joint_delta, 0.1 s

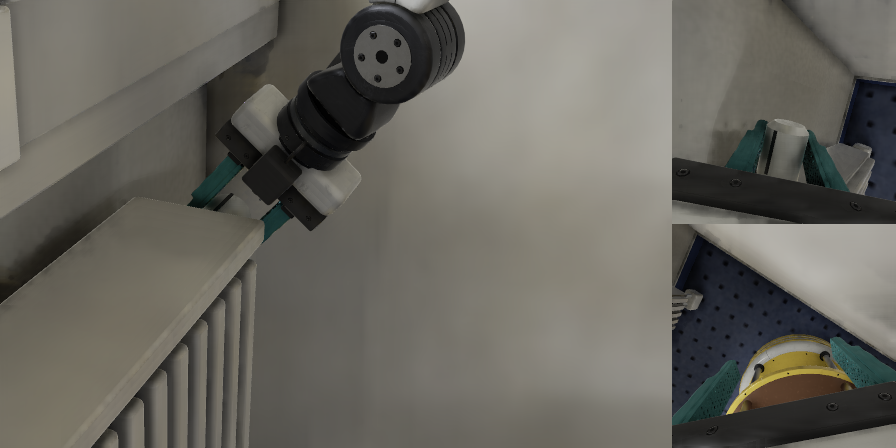R joints -27 55 -11 128 1 1 20, 433 -21 699, 0 0 -100, 0 -100 0, 110. L joints 10 81 -10 92 22 -34 -81, 676 344 562, 54 34 -77, -55 -55 -63, 42. Camera -34 645 937, 78 -47 -42, -49 -87 7

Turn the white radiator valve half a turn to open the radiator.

L471539484503527382510490
